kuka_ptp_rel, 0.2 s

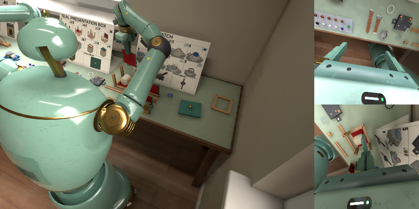R joints 136 9 -95 74 -106 119 -56, 576 -18 215, 0 0 -100, 99 -16 0, 4. L joints 36 131 2 130 161 -95 60, 377 348 209, 0 0 -100, 0 -100 0, 110. Torso joints 123. Base. Camera -121 -505 749, 60 26 -76, 42 -91 2

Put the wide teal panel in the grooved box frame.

R: PTP_REL {A1 -0.99, A2 -2.73, A3 -1.01, A4 -3.02, A5 0.24, A6 -1.10, A7 -6.81}
R: GRIP(0.0)
L: PTP_REL {A1 0.08, A2 -0.02, A3 -0.06, A4 0.02, A5 0.00, A6 -0.03, A7 -0.01}
